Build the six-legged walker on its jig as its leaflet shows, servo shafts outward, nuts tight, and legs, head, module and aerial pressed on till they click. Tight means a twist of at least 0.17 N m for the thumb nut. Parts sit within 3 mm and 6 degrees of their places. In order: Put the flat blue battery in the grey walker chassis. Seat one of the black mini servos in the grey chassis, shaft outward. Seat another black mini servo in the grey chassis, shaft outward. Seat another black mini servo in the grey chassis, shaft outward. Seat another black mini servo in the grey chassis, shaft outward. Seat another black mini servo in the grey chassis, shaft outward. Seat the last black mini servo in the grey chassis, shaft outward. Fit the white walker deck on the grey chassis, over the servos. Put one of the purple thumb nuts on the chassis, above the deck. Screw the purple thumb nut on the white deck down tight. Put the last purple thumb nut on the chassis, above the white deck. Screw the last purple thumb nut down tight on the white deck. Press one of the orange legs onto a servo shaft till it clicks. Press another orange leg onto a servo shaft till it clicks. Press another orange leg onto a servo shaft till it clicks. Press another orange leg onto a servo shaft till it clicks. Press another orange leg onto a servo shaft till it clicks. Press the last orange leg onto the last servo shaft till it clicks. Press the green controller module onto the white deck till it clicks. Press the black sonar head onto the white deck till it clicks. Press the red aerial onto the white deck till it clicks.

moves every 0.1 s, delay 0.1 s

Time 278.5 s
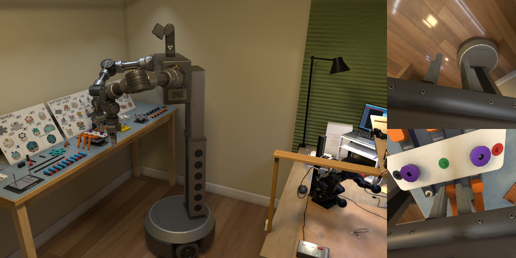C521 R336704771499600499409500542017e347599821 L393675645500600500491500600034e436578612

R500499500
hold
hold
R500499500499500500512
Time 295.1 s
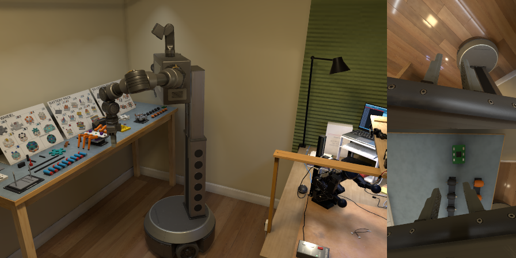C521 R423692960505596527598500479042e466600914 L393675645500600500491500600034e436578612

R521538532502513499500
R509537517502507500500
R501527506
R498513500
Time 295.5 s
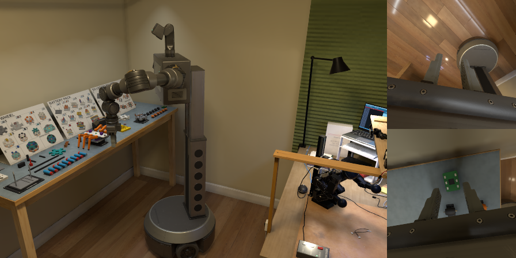C521 R430707972510596527593500463042e459609914 L393674646500600500491500600034e436578612

hold
hold
hold
hold
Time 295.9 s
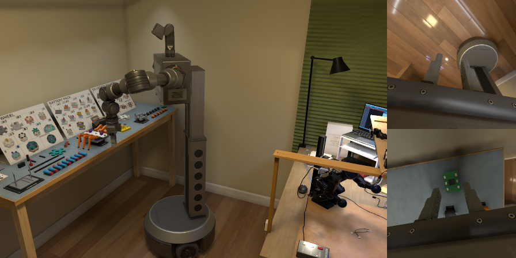C521 R430707971510596527593501463042e459609914 L393675645500600500491500600034e436578612

hold
R500503500500500500503
R500507500
R499514500
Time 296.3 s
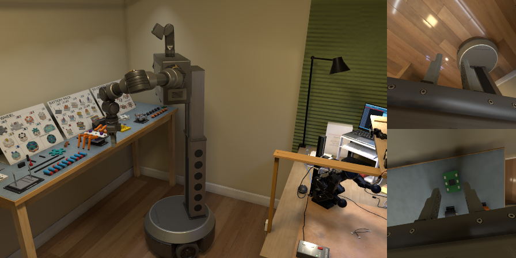C521 R430708972510596527593500463045e458610914 L393675645500600500491500600034e436578612

R499519501e494519497
R499522501e494525495
R500522500e495526494
R500517499e496520495
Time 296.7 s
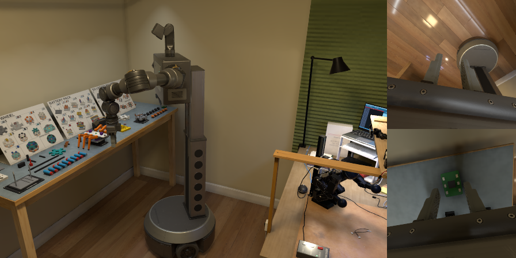C521 R430717972510596527593500463045e455619912 L393675645500600500491500600034e436578612

R500511499e497515497
R500505499
hold
hold
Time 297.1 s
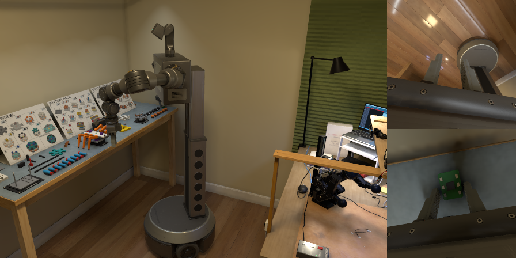C521 R430720972510596527593500463045e455623911 L393675645500600500491500600034e436578612

hold
R500500500500500500460
R500500500500500500460
R500500500500500500460
R500500500500500500462
hold
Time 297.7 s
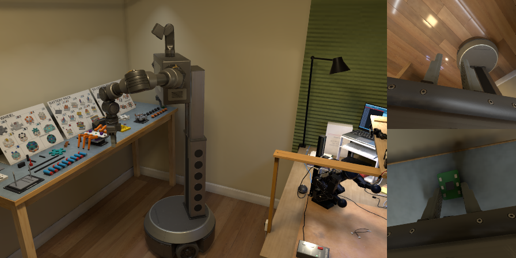C521 R430721972510596527593500463035e455623911 L393675645500600500491500600034e436578612

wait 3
R500491500e504498501
R500479500e510493501
R501461500e517481503
R500447498500498500500
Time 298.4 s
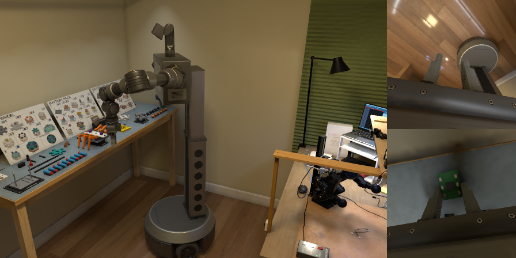C521 R430717972510596527593500463035e457621911 L393675645500600500491500600034e436578612

R492441488500495500500
R483446476500493500500e515461505
R471463461500492499500e506463505
R462482449499491499500e494468506
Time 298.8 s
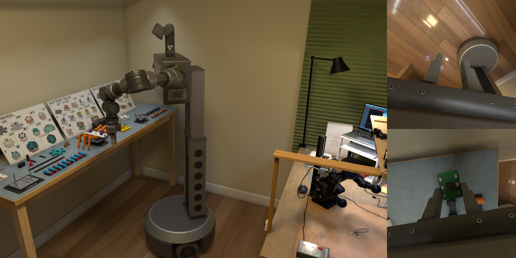C521 R426693966508595529595501470035e466604913 L393675645500600500491500600034e436578612

R457495443499489500500e485477506
R457500441499489500500e477480507
R458502440499488500500
R458501440499487500500e463487507
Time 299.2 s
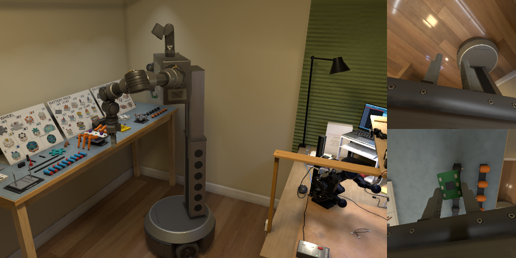C521 R411690946505595530598501483035e461597915 L393675645500600500491500600034e436578612

R458500440499486500500
R457501439499486499500
R457501441499486499500
R457501440499485500500
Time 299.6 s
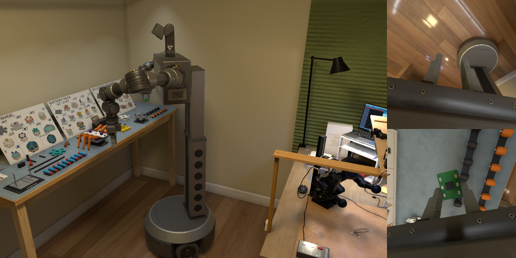C521 R394690922499595530600500501035e444593917 L393675645500600500491500600034e436578612

R458500440499485500500
R458500440499485500500
R459500441500485500500
R459500439500484500500
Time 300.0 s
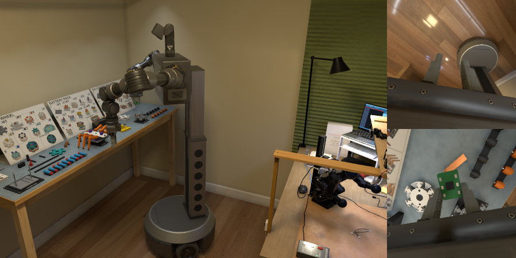C521 R377690898494596529598500522035e419594915 L393675645500600500491500600034e436578612

R462500439500484500500
R464499437500484500500e433502464
R467499435499485500500e434495456
R469498434500485500500e434489450
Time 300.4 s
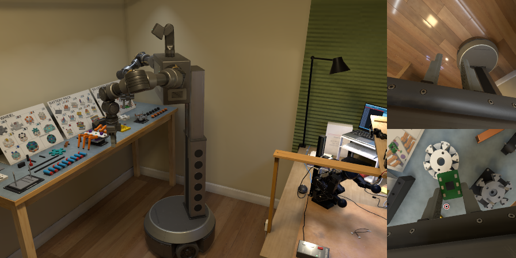C521 R359690870486596526589500545035e384596898 L393675645500600500491500600034e436578612

R474499432500485500500e439490444
R477499431500485500500e444489439
R480499431500485500500e452490435
R482498431499485500500
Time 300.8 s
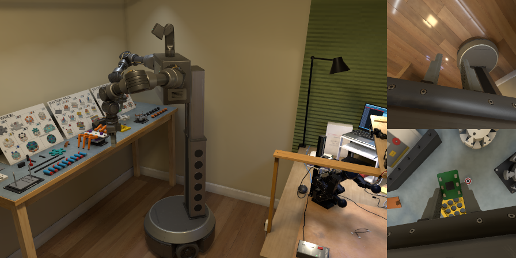C521 R349690842481596523578500563035e361591873 L393675645500600500491500600034e436578612

R486499429499486500500e465493432
R487498429500487500500e471491429
R486498430500487500500e477493429
R486499429500488500500
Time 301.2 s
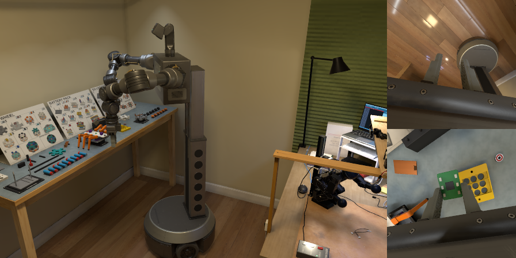C521 R344690817478596519565500576035e351589852 L393674645500600500491500600034e435578612

R487499429499488500500
R487497429499489500500
R487499431499490500500
R487502432500491500500e502503439
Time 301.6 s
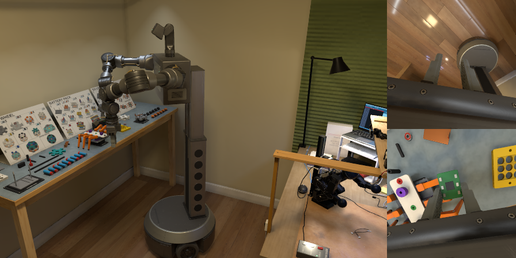C521 R338689788475596515552500585035e347589826 L393675645500600500491500600034e436578612

R489512437500493501500
R490522447500495501500
R494526468
R497522489
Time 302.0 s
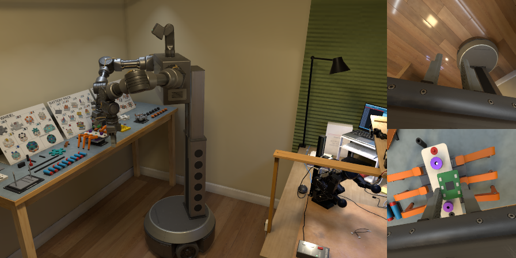C521 R334694762474596513543499590035e349594803 L393675645500600500491500600034e436578612

R500514501
hold
hold
hold
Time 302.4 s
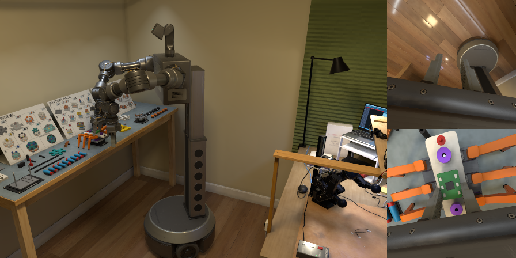C521 R333700759473596513543500590035e350599800 L393674646500600500491500600034e436578612

hold
hold
R500501501
R500502501
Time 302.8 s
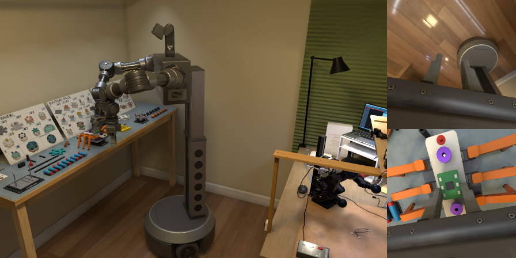C521 R333700759473596513543500590035e350599800 L393675645500600500491500600034e436578612

R500504501
R500505500
R500506500
R500507500
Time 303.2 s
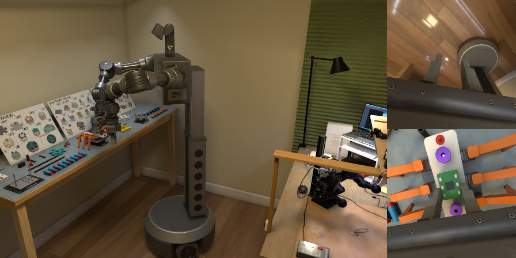C521 R333701759473596513543500590035e350600799 L393675645500600500491500600034e436578612

R500508500
R500510500
R500511500499499499500
R500512500
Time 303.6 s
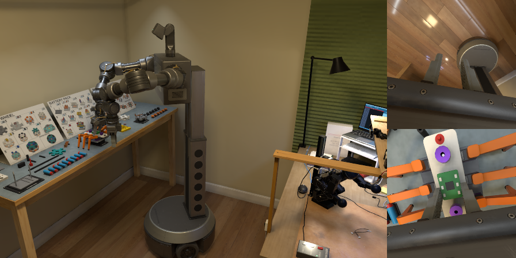C521 R333702759472595513543500590035e350601799 L393674645500600500491500600034e436578612

R500510500
hold
R500508500
R500505500
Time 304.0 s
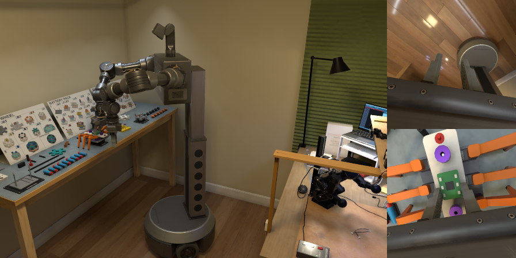C521 R333703759472595512542501591035e350601800 L393674645500600500491500600034e436578612

R500503500
R500501500
R500500500
hold
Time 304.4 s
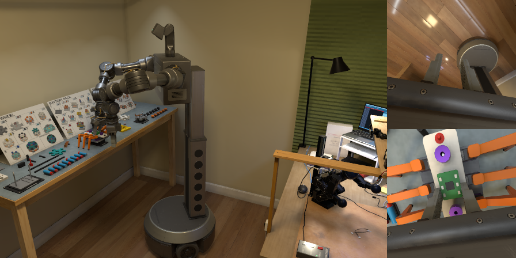C521 R333703759473596512542500591035e350601800 L393675645500600500491500600034e436578612

hold
R500500500500500500510
hold
hold
hold
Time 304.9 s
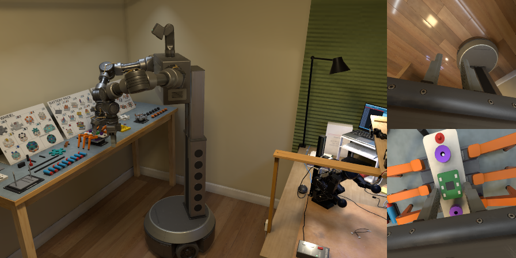C521 R333703759473595512542500591045e350601800 L393675645500600500490500600034e436578612

hold
R500499500
hold
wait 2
R500492500
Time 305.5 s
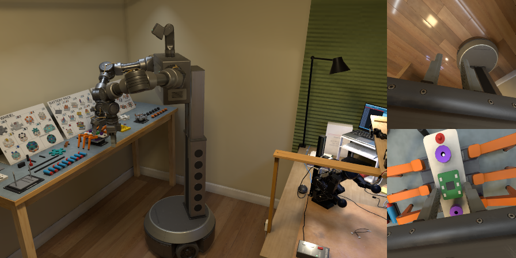C521 R333702759473596512542500591045e350601800 L393675645500600500491500600034e436578612

R500483501
R501467505500500499500
R502457512499500498500e495465518 Le500499500
R504457528498500496500
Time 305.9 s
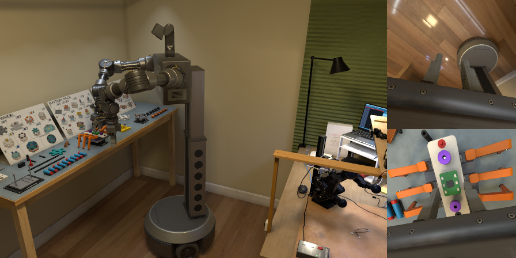C521 R333693760474596512542500591045e349596802 L393675645500600500491500600034e436578612

R507466545498500494500
R509479556497500493500
R509486561497500492500
R509491561496500491500
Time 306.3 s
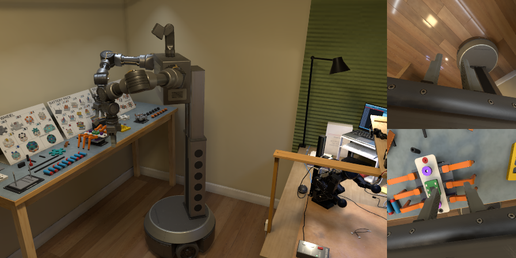C521 R336681778481598508542501591045e347584821 L393675645500600500491500600034e436578612

R509491561496500491500
R510491560497500492500e518491570
R510491560497500492500
R510491557497501493500
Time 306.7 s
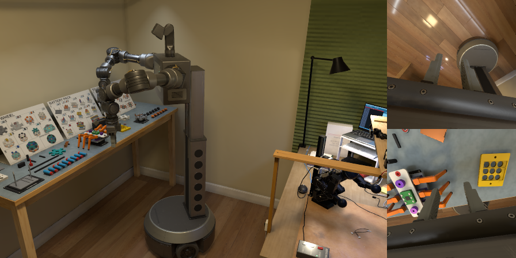C521 R339677803492600503542501591045e352581851 L393675645500600500491500600034e436578612

R509492553498501494500
R506494540499500496500
R504497526
R501498511500500499500
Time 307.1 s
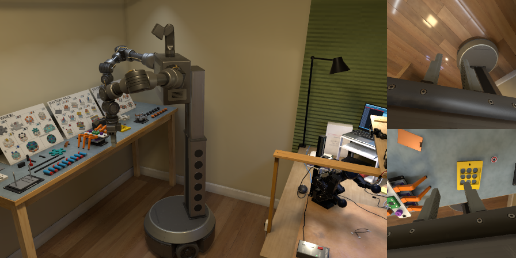C521 R343674823499600500542500591045e363580874 L393674646500600500491500600034e436578612

hold
hold
R500500500
B500500500
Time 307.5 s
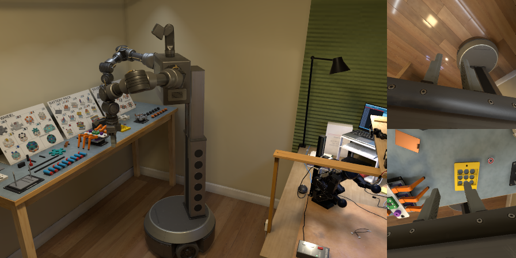C521 R342674823500600500542500591045e363580875 L393675645500600500491500600034e436578612

B506500504
B517500512
B530501526
L496502498 B542502542
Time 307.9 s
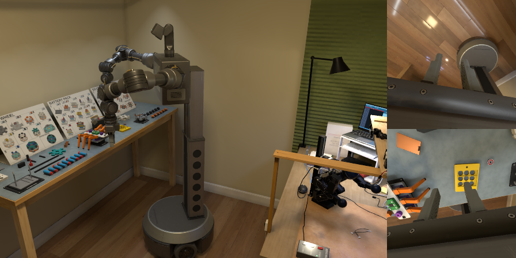C521 R340673824499600500543500590045e361580875 L390674645500600500491500600034e432578612

R495502496 B553503551
R497501495 B561504555
L500502497 B565505558
B568506558
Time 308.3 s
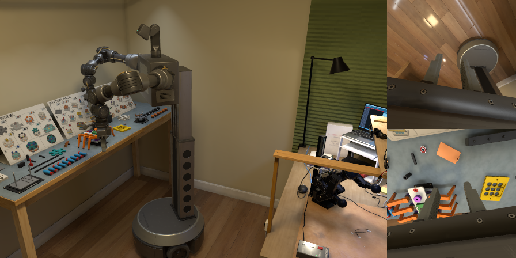C521 R311674799500600500531500595045e331580856 L382675628500600500479500598034e429578602

R501499500 B568506555
B567506552
B561505545
B554505537
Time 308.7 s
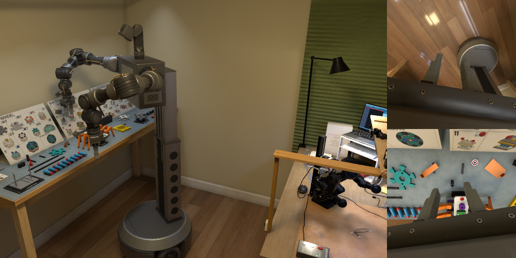C521 R282674766500600500517500599045e293580825 L378675607500600500464500593034e429578588

L501499501 B543504528
R503498503 B531503519
B517503508
R503499505 L502497504 B506503499
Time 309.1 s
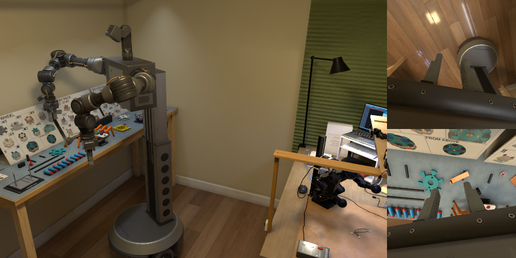C521 R267674744500600501509499600045e270580801 L376675594500600501457500590034e428578579

B501503490
B499503481
B500503471
R499500500 L498501499 B500503460
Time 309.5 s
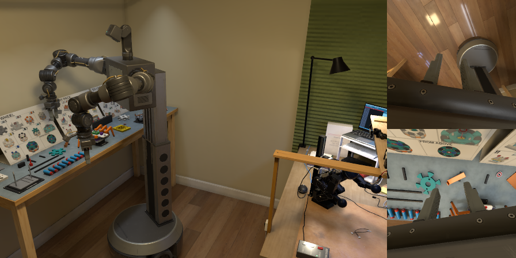C521 R268674753500600500514500599045e272580807 L369674597500600500462500592034e419578578

L498501500 B500503451
L498500501 B500503441
R501500503 B500503434
B500503426
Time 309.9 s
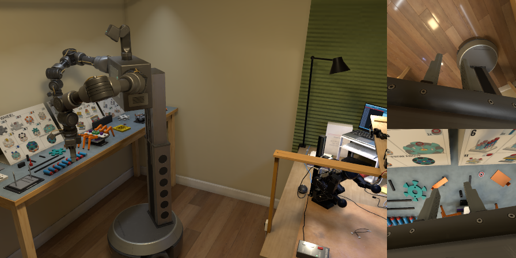C521 R271674772500600500527500596045e281580823 L350675604500600500474500597034e401578578

L500499501 B500503422
R500500501 B500503419
B501503415
L500500501 B501503414
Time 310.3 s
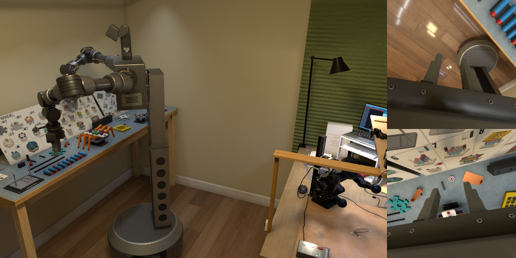C521 R286674807500600500550500586045e311581856 L319675624500600500500500600034e359578588

B501503416
B501503418
B501503425
B502503429
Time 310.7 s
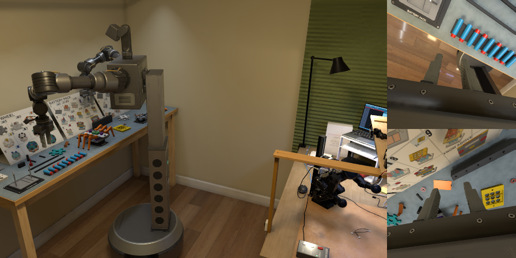C521 R304674832500600500567500574045e335580872 L299674647500600500520500598034e333578600

R500499498 B502503435
L500500498 B503503444
R499500499 B503503451
B503503461
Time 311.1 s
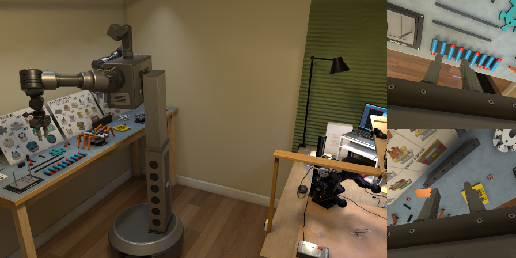C521 R322674849500600500579500561045e362580884 L285675668500600500537500593034e310578617

B502504471
R500500499 L501500499 B502504484
R499499498 L502500498
L501501497
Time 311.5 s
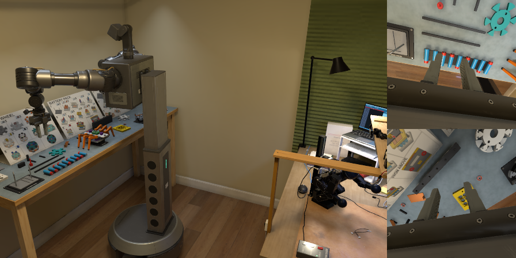C521 R330674855500600500583500556045e375581888 L281674677500600500544500590034e300578626

hold
R500500500
hold
hold
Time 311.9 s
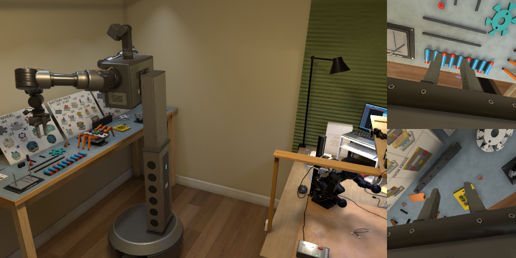C521 R330674855500600500583500556045e374580888 L280675676500600500543500590034e300578626

hold
hold
L493503498500500500517 B500500500
L484507497
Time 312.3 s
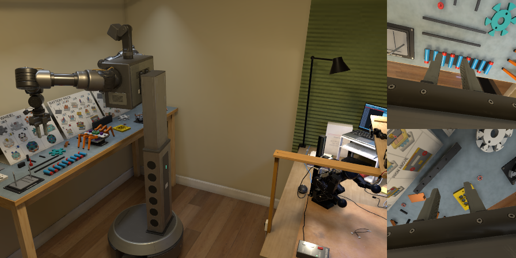C521 R330674855500600500583500556045e374580888 L280675676500600500544500590034e300578626

L470513496500499500500
L458519495
L449523493500498500500
L446526492500498500500
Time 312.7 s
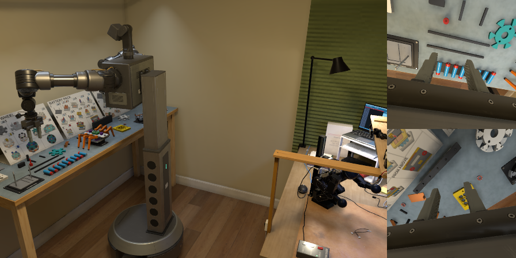C521 R330674855500600500583500556045e374580888 L264682674501600500542500591051e296583632

L448530492500497501500
L454536492
L466543494500498501500
L479547497
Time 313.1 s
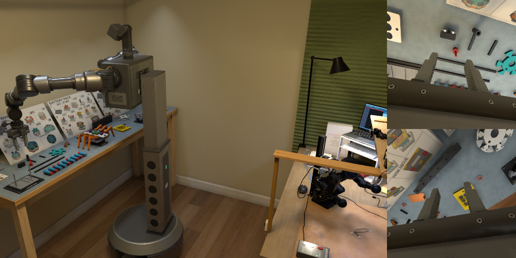C521 R330674855500600500583500556045e374580888 L247694671501600500540499592051e291590641

L490539499
L497526499
L500512500
hold
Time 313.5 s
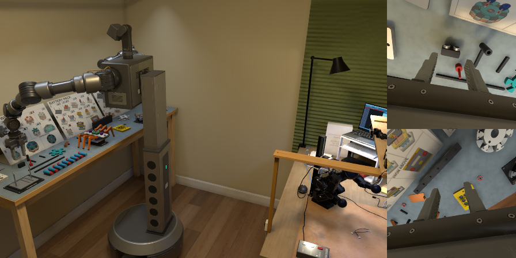C521 R330674855500600500583500556045e374580888 L243708671501600500539499592051e289602649

hold
L500500500
hold
L499503499
